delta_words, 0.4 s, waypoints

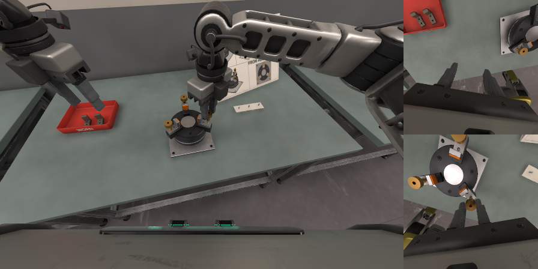R 21 295 291, 0 100 1, 69 -1 72, 24. L -277 219 247, 0 100 0, 97 0 -24, 60. Base. Head 0 55. Camera 1308, 0 82 57, 100 0 0

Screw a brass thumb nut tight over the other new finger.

R down 3 near 1 close 6 L right 0 B500500500
